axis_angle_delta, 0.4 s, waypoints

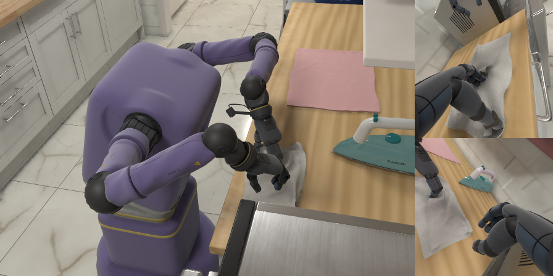R 548 -410 1025, 6 4 -100, 88 48 7, 28, tips 17 18 106, 26 62 107, 7 62 107. L 509 -177 914, 1 0 -100, -67 75 -1, 79, tips 17 7 105, 26 -87 106, 7 -87 106. Camera 656 -1144 1730, -25 76 -61, 96 27 -6

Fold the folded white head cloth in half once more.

right position: 0.0 0.0 0.0; gripper: 2.9; thumb: 0.0 -0.1 0.0; index: 0.0 0.1 0.0; middle: 0.0 0.1 0.0
left position: -0.1 0.0 -0.3; rotation: 0.93 0.29 -0.24 0.3; gripper: 4.2; thumb: 0.0 -2.6 0.1; index: 0.0 1.6 0.1; middle: 0.0 0.9 0.1
